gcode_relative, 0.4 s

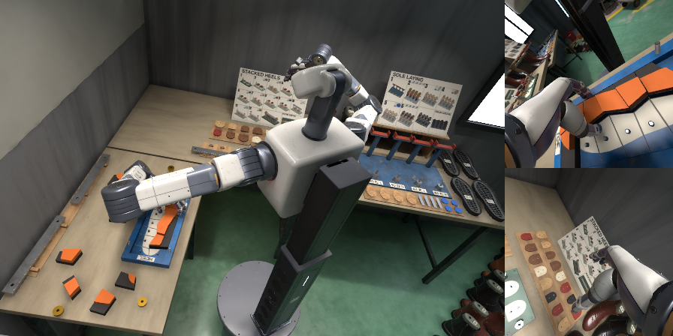R 539 -316 377, 0 0 -100, 100 0 0, 96, tips 15 -12 123, 21 106 124, 4 106 125, -13 107 122, -28 104 102. L 292 378 38, -3 -6 -100, 51 86 -6, 62, tips 15 -7 124, 23 -79 125, 6 -89 125, -10 -41 61, -21 -40 56. Camera -471 631 1066, 57 -46 -68, -50 -85 16

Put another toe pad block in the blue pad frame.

T1 G91 G1 X0.0 Y-0.1 Z0.0
T2 G91 G1 X0.0 Y0.0 Z0.0 A0.0 B0.0 C0.0 S68.2
T2 M100 (index) 0.7 -1.0 -0.6
T2 M100 (middle) 0.0 4.0 0.1
T2 M100 (ring) 0.0 0.1 1.5
T2 M100 (little) -0.2 -0.4 1.1
